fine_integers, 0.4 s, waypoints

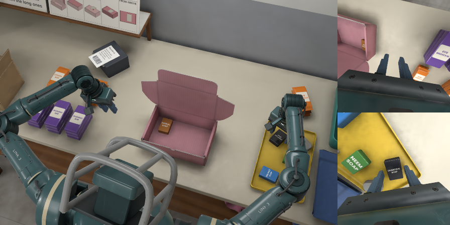R 604 -363 36, -1 0 -100, 45 89 0, 55. L 454 257 149, 14 -24 -96, 2 97 -24, 28. Base. Camera -224 -235 1305, 52 20 -83, 32 -95 -3
60392,-36286,3575,-7214,-30502,50,5526,45418,25675,14895,-8,29805,-3653,2818,0,0,0

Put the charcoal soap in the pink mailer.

60317,-36187,1852,-7218,-30586,29,5526,45382,25712,14932,-13,29801,-3658,2818,-1,-1,0
